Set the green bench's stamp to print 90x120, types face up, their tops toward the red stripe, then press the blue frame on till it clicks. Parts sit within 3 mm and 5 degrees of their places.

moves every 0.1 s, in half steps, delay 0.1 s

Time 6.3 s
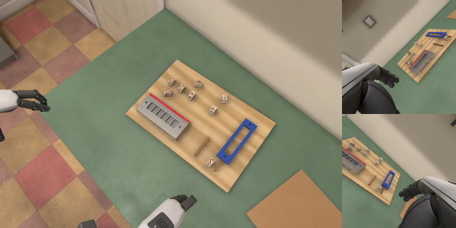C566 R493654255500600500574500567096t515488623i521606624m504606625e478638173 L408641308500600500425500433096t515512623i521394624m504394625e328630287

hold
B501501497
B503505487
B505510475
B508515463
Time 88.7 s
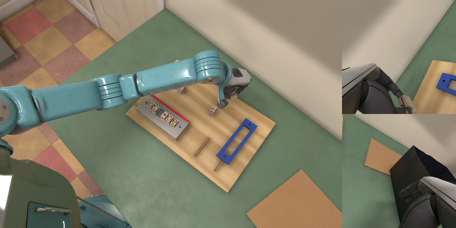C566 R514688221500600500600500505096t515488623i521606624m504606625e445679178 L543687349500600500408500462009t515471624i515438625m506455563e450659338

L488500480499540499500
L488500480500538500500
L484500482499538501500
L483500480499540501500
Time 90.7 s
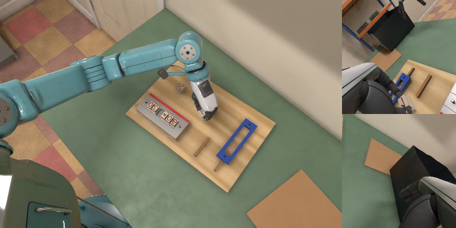C566 R514688221500600500600500505096t515488623i521606624m504606625e445679178 L517686333501600500452501588009t515471624i515438625m506455563e439654350

L460500501500538503500
L460500501501540501500
L462500502500540500500
L462500505500540500500
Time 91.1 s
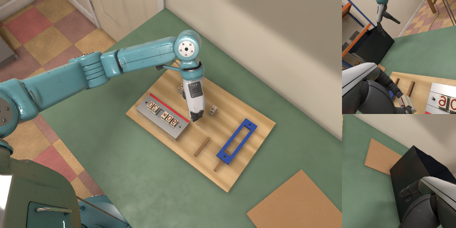C566 R514688221500600500600500505096t515488623i521606624m504606625e445679178 L509686333501600500475500597009t515471624i515438625m506455563e438653352

L462500508500538500500e493482516
L461500509500538500500e491470524
L461500512500540500500e492468526
L461500512500540500500e495470523
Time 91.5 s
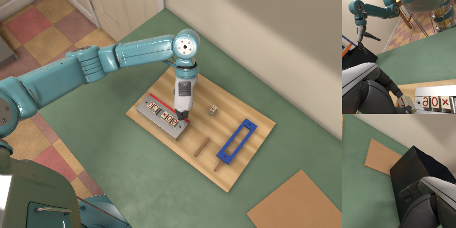C566 R514688221500600500600500505096t515488623i521606624m504606625e445679178 L500686334501600500508500600009t515471624i515438625m506455563e436648356

L462500513500538503500e495468523
L463500515501538501500e495464523
L464500518500540500500e495464520
L465502519500540500500e495472514
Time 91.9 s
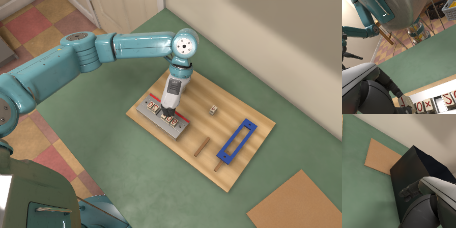C566 R514688221500600500600500505096t515488623i521606624m504606625e445679178 L492687337501600500536500593009t515471624i515438625m506455563e435641361

L466510520500538500500e495480511
L471520519499534501500e497486509
L478534515499526501500e499496501
L486542509500518500500
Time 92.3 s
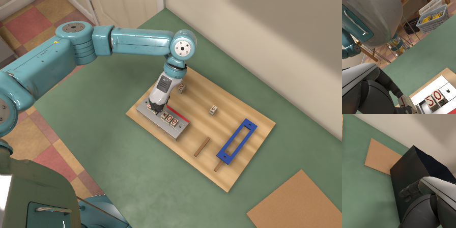C566 R514688221500600500600500505096t515488623i521606624m504606625e445679178 L485690341500600499559501581009t515471624i515438625m506455563e434638363

L493530504
L499512501
hold
hold
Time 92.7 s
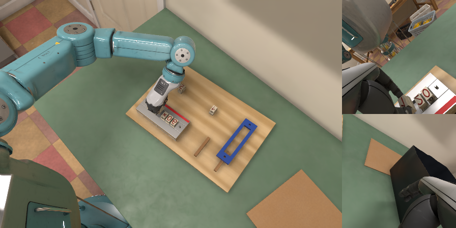C566 R514688221500600500600500505096t515488623i521606624m504606625e445679178 L484695342500600499564501577009t515471624i515438625m506455563e434639362

L501510499501498501500
L500520497503498503500
L500522497503498503500t502485496m500500499
L501516499
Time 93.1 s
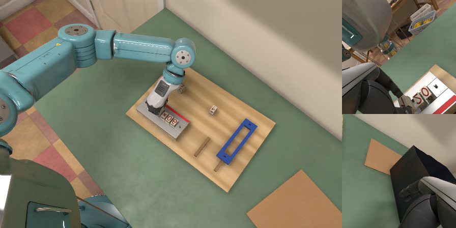C566 R514688221500600500600500505096t515488623i521606624m504606625e445679178 L484697342499600500563500578009t515471624i515438625m506455563e434640361

L500512500
L500510500
L500510500
L500512500
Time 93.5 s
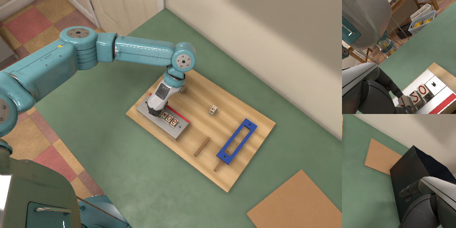C566 R514688221500600500600500505096t515488623i521606624m504606625e445679178 L484700342499600501563500578009t515471624i515438625m506455563e435641361

L500512500
L500512500
hold
hold
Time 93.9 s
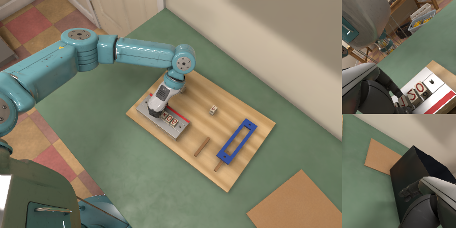C566 R514688221500600500600500505096t515488623i521606624m504606625e445679178 L484702342499600501563500578009t515471624i515438625m506455563e435642360

L500502500t502489497i502511497
Lt501496499i501504499
Lt500501500i500499500
Lt500501500
Lt500501500i500498500
Lt500502500i500497500
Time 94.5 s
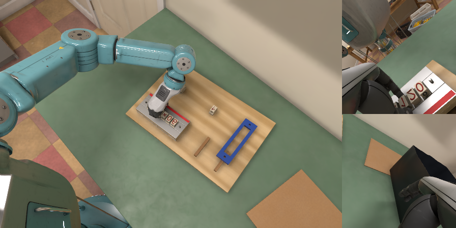C566 R514688221500600500600500505096t515488623i521606624m504606625e445679178 L484702342499600501563500578012t516473624i516437625m506455563e435642360

Lt500506500i500493500m500500502
Lt499509500i499489500
Lt499510500i499489500m500502507
Lt500508500i500491500m500502508
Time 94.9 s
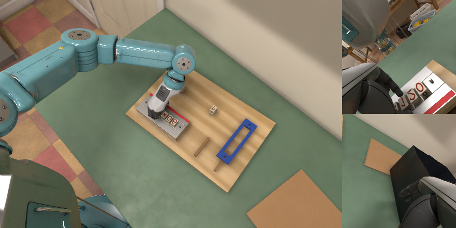C566 R514688221500600500600500505096t515488623i521606624m504606625e445679178 L484702342499600501563500578023t515480624i515427625m506456566e435642360

L501498501t500505500i500494500m500501507
L501480501t501500500i500499500m500499505
L503458497500498500500t500494500i500504500
L513446490500490500500t501483498i501514498m500500499
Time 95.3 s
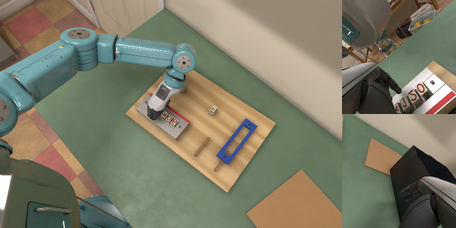C566 R514688221500600500600500505096t515488623i521606624m504606625e445679178 L484700342499600501562500578029t515483624i515423625m506457573e435642360

L527450481500480500500t500498500i500503500m500500501
L541464475500470500500t501493499i501507499m500500499
L548482471500464503500t499506501i499496501m500500502
L552494469500462503500m500500501
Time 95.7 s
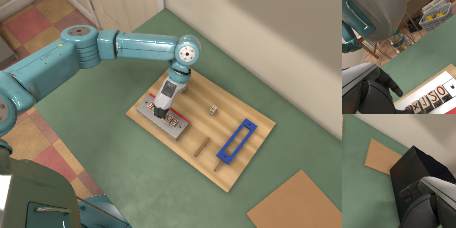C566 R514688221500600500600500505096t515488623i521606624m504606625e445679178 L491691338499600501549500587015t516474623i516431624m506457573e437640361

L553498468500462500500
L553498471500462500500
L555500472500462500500t500501500i500499500
L556500474500462500500
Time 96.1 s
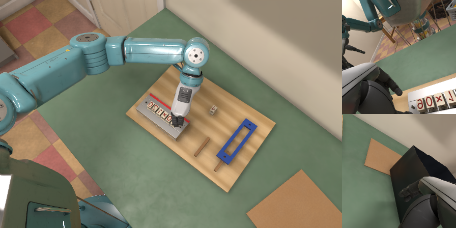C566 R514688221500600500600500505096t515488623i521606624m504606625e445679178 L503690331497600500519500598022t515479624i515428625m506457574e444642356

L556500476500462500500
L555500478499462501500
L555500478499462501500
L556500479500462500500
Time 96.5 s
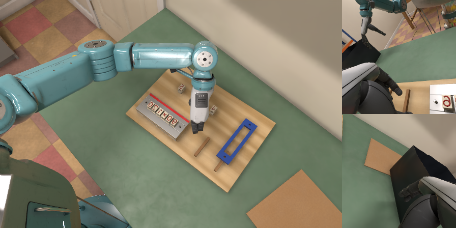C566 R514688221500600500600500505096t515488623i521606624m504606625e445679178 L514690326496600499494501600023t515479624i515427625m506457574e448644352

L556500482500462500500
L558500483500462500500
L556500485500462500500
L556500485500462500500
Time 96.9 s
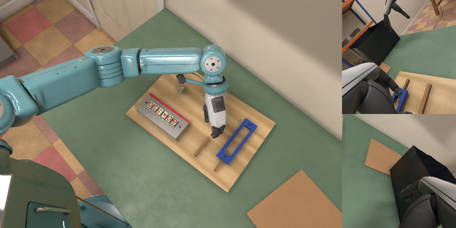C566 R514688221500600500600500505096t515488623i521606624m504606625e445679178 L526690322495600498467501594023t515479624i515427625m506457574e452644348

L556500488500462500500e522494485
L556500491500462500500
L556500491500462500500
L554506491499464501500
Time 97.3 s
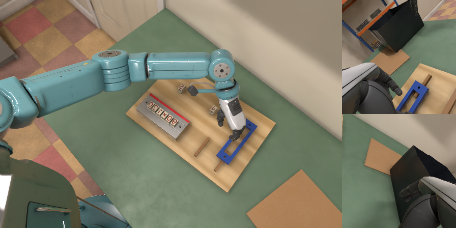C566 R514688221500600500600500505096t515488623i521606624m504606625e445679178 L538690320495600496442501582023t515479624i515427625m506457574e457643344

L548516494499466501500
L537528497500474500500
L524538498501482499500
L510528498
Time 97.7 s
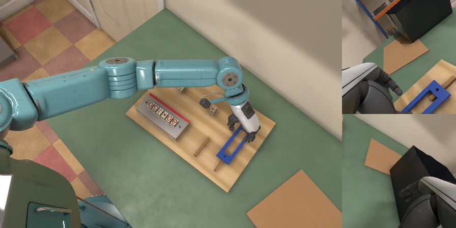C566 R514688221500600500600500505096t515488623i521606624m504606625e445679178 L547694318495600494426500567023t515479624i515427625m506457574e462644339

hold
hold
hold
Lt500501501i500498501m500500501
Lt500508502i501490502m499499512
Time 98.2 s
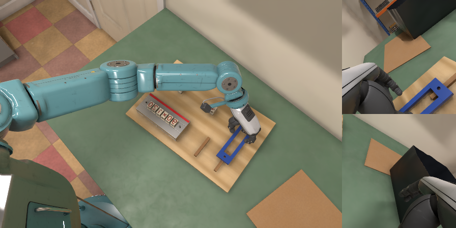C566 R514688221500600500600500505096t515488623i521606624m504606625e445679178 L547697318496600494424500565023t515479624i515427625m506457574e462645337

Lt500519501i501479501m498490531
Lt501527499i503477499m497462546
Lt501525497i503482498m498441537
Li505487498m500448518
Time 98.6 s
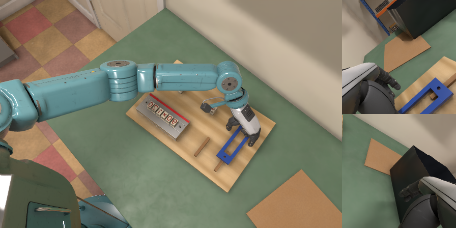C566 R514688221500600500600500505096t515488623i521606624m504606625e445679178 L547697318496600494424500565055t515497626i516407627m504446608e462645337

Lm501475502
Lm501490499
hold
L504512501t500495501i500505500m500505500
